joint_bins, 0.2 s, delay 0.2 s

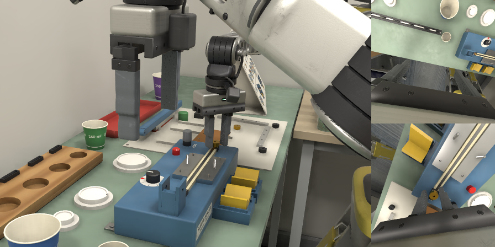R joints 79 33 -88 122 -100 91 -46, 330 -78 905, 0 0 -100, 71 70 0, 29. L joints 157 86 -127 116 -72 115 -147, 302 394 1112, 0 0 -100, 0 -100 0, 110. Torso joints 408. Base. Camera 122 837 1261, 28 -90 -32, -95 -31 4

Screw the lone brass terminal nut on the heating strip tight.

128 128 128 128 128 128 127 44 128 128 128 128 128 128 128 255 128 128 128 128
